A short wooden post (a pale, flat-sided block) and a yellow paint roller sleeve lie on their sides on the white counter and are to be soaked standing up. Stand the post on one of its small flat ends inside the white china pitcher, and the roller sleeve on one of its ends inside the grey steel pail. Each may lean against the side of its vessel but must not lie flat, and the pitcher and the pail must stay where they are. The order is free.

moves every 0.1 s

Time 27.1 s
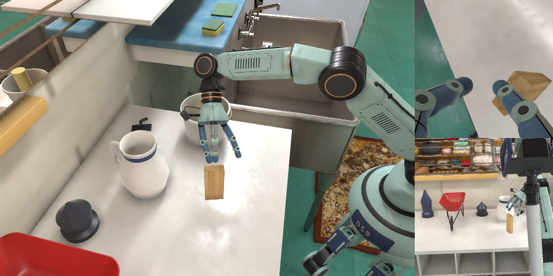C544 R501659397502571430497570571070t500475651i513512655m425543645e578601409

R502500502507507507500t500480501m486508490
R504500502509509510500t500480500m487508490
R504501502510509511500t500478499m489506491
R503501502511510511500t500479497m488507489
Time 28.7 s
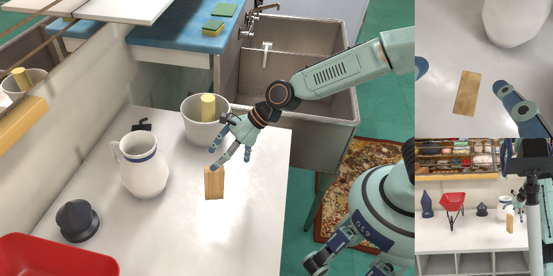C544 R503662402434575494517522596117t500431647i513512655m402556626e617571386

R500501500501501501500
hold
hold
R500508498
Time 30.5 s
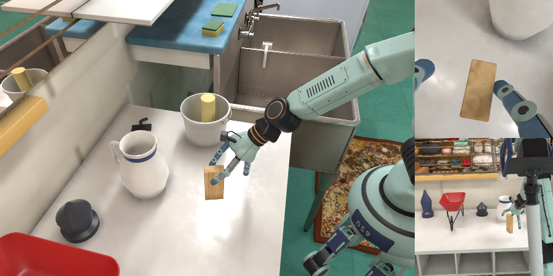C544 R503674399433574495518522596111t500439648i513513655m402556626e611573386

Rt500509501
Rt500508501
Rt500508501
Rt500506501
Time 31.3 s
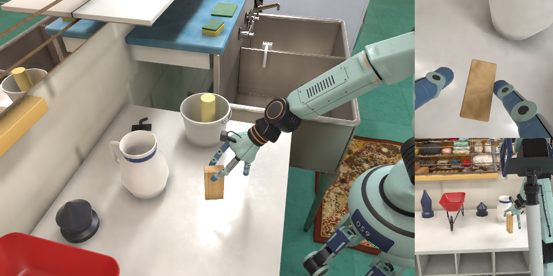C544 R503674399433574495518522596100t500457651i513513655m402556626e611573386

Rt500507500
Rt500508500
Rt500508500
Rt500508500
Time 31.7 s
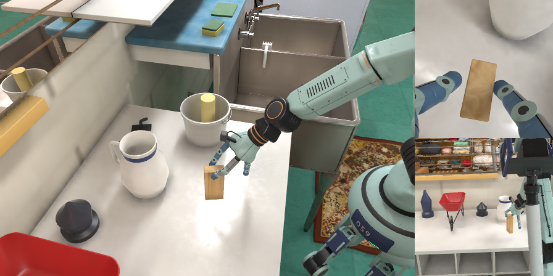C544 R503674399433574495518522596093t500467651i513513655m402556626e611573386

Rt500508499
Rt500509499
Rt500509498
R500498499t500509498
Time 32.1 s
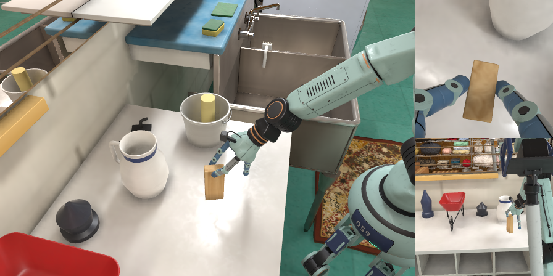C544 R503674399433574495518522596088t500475651i513514656m402556626e611573386

R497484499t500510497
R492467500500501501500t500510497
R490458503t500510497
R488457504500502501500
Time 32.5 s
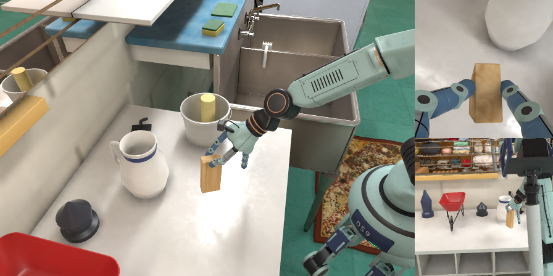C544 R501662399432574496518522596087t500482649i516519656m402556626e616571386

R485455505t500508498
R483455505500502501500
R482454505500502501500
R481455503500502501500
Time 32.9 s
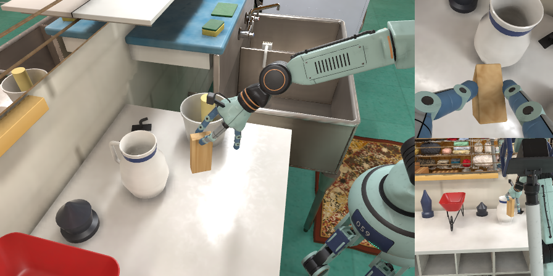C544 R493642401432573498521522595087t500485649i517520656m402556626e618571385

R478458503500502502500
R474461504500502502500
R471469506500502502500
R466474507500503502500
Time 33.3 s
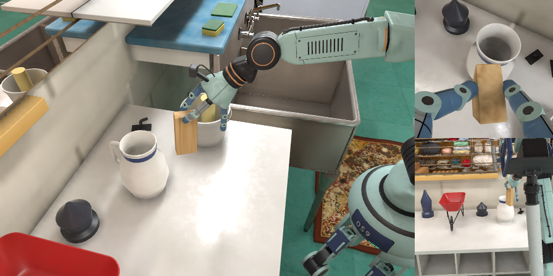C544 R483625404430572500523523595087t500485649i517520656m402556626e611573387

R461483508500503503500
R455491508500503503500
R455497509500503503500
R456499509500503503500
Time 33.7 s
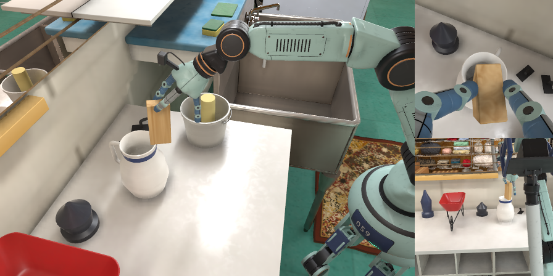C544 R464621408429570503527523593087t500485649i517520656m402556626e595583391

R461499508500503503500
R467500507500503503500
R475499506500502503500
R483499504
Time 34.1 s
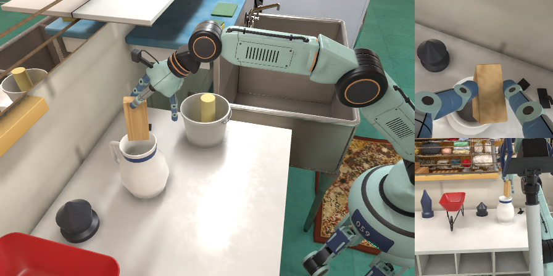C544 R450621412427568506530524592087t500485649i517520656m402556626e580596394

R491499503500501502500
hold
hold
hold
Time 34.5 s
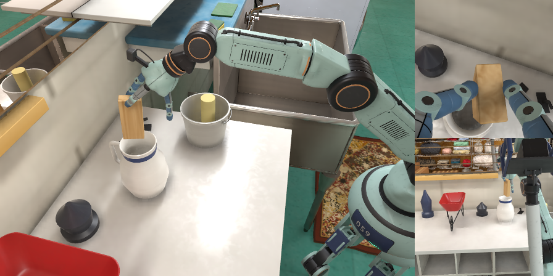C544 R448621413426567507531525592087t500485649i517520656m402556626e577599395

hold
R503504496
R506509492
R506514492500500499500
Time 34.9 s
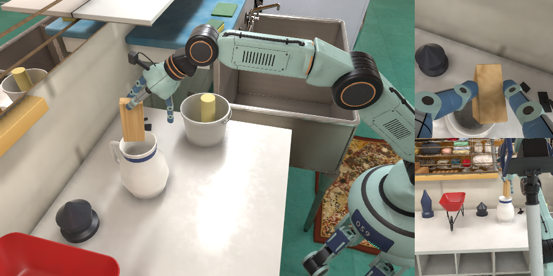C544 R449623411426567507531525592087t500485649i517520656m402556626e580596394

R503518495500500498500
R500522497500499497500
R499524498499499496500
R499527500498499495500
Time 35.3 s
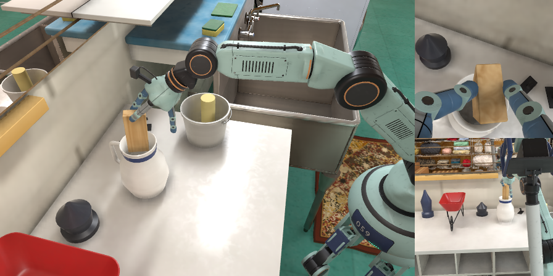C544 R449632409429570506531524592087t500485649i517520656m402556626e580596393

R498528501498499494500
R497528502498499493500
R497528502498499492500
R497526501498499492500
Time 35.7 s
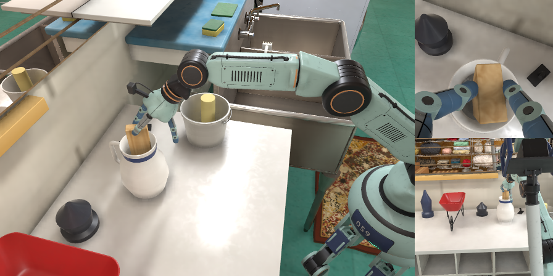C544 R448644410436577502532524592087t500485649i517520656m402556626e574603395

R497524500498499493500
R498518500498499495500
R500512501499499497500
R500506501500499498500
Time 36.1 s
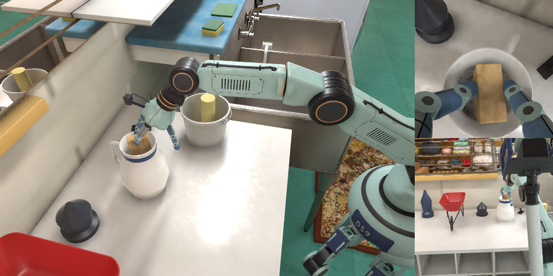C544 R448653410442582499533524591087t500485649i517520657m402556626e569611397

R500501500
hold
hold
R497507502500500499500
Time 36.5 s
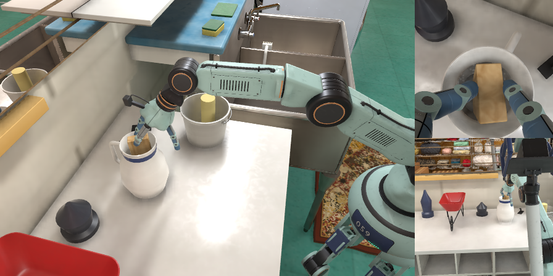C544 R447653410443582499532523592087t500485649i517520657m402556626e568612397

R494514504499500498500
R493519504
R494519504499500499500
R496518503
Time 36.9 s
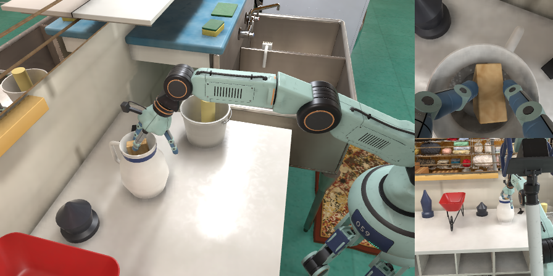C544 R445661412445584498533524591087t500485649i517520657m402556626e564620399

R497518503500500499500
R498517503
R498516502
R499514501
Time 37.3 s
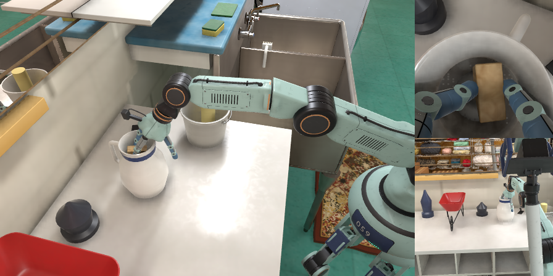C544 R444668413446584498533524591087t500485649i518520657m402556626e563623399

R500511500
R500506500
R500504500t500509497
Rt500510496
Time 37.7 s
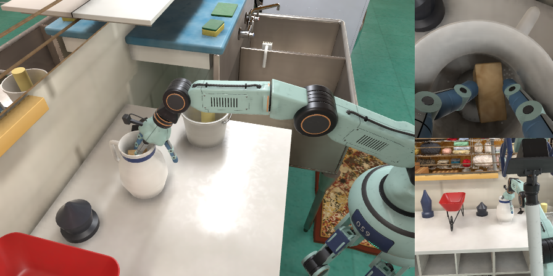C544 R444671412446584498533523591087t500485649i518520657m402556626e563622399

R500501501t500511495
Rt500512494
Rt500512494
Rt500497499i500499500
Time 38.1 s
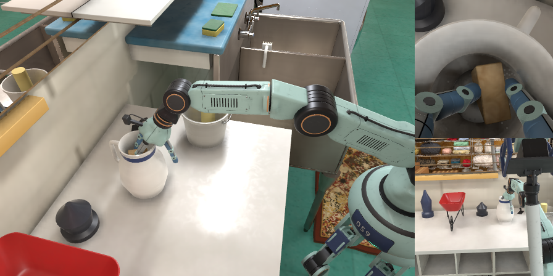C544 R444671412446584498533523591086t500489647i520522657m402556626e564622399

Rt500497499i499499500
Rt500497499i499499500
Rt500497499
Rt500497499
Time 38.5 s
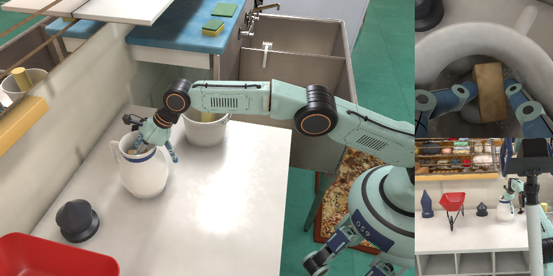C544 R444672413446584498533523591089t500484646i520521657m402556626e563622399

Rt500496499
Rt500495500
Rt500493501
Rt500491502
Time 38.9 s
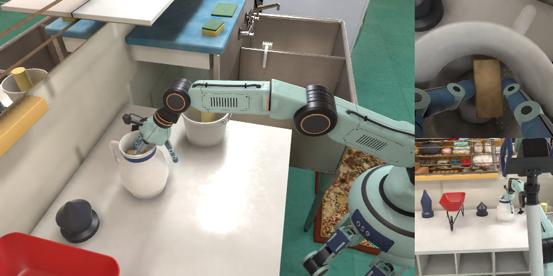C544 R444672413446584498533524591090t500480646i519519657m402556626e563622399

Rt500489503
Rt500488503
Ri502504500
hold
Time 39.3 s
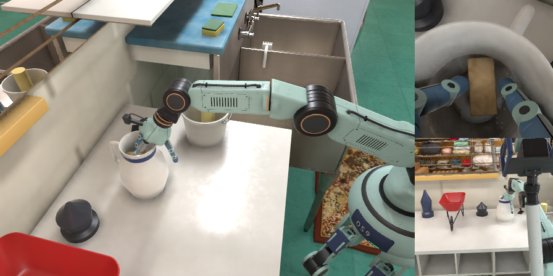C544 R444672413446584498533524591093t500473649i517516657m402556626e563622399

R500499498
R501493498
R502485499i504506501
R503477499500500501500
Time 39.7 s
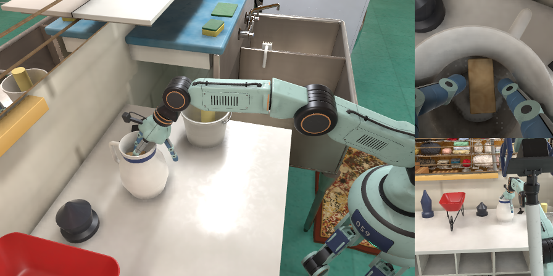C544 R444669413446584498533524591097t500469649i518518657m402556626e564621399

R503475499500500502500i501502500
R503473499500500504500i501501500
R504470498501500505500
R507464498501500506500
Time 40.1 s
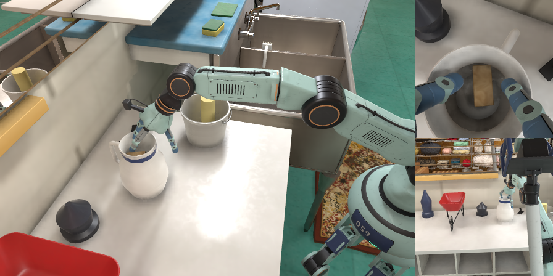C544 R446656412442581498532525591099t500467649i519520657m402556626e568613398

R510463497501500508500
R513461498501500509500
R517461497501500509500
R521462497501500509500
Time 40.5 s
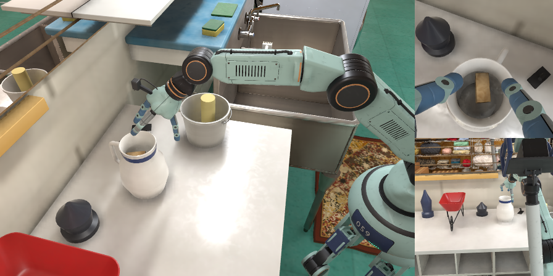C544 R451639411431573500528527592100t500467649i519520657m402556626e579597395

R523467497500500507500
R520474498500500505500
R514483499500500503500
R507492500
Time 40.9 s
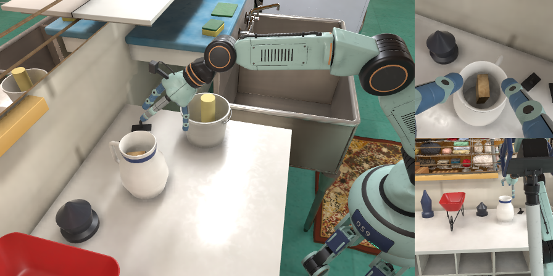C544 R459628409425567500526529592100t500467649i519520657m402556626e591585392

hold
hold
hold
hold
Rt500493502i508504501m504498504
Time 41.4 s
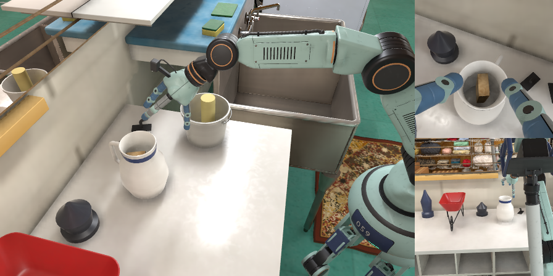C544 R460627409425567500526529592100t500467649i519520657m402556626e592585392

Rt500477503i526511499m512493511
Rt500462500i541516494m521488517
Rt500462496i537513492m522487516
Rt500475495i531513490m516491510
